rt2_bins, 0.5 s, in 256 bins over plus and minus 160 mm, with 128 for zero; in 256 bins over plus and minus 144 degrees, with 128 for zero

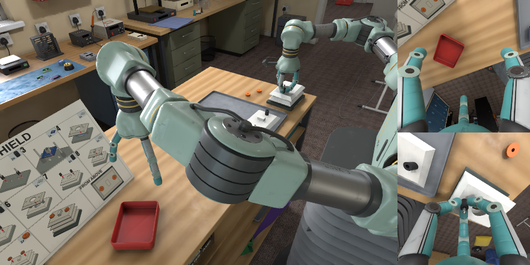R 457 -390 84, 0 0 -100, -13 -99 0, 13, tips 0 -13 147, 13 8 147, -12 7 148. L 579 328 220, 0 0 -100, 0 -100 0, 142, tips 0 82 147, 71 -41 147, -71 -41 147. Base. Camera 207 631 655, 45 -64 -62, -84 -54 -5

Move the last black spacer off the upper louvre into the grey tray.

0 128 127 148 128 128 128 255 128 129 126 126 127 126 130 127 125 128 128 128 128 128 128 0 128 128 128 128 128 128 128 128 128 128 128 128
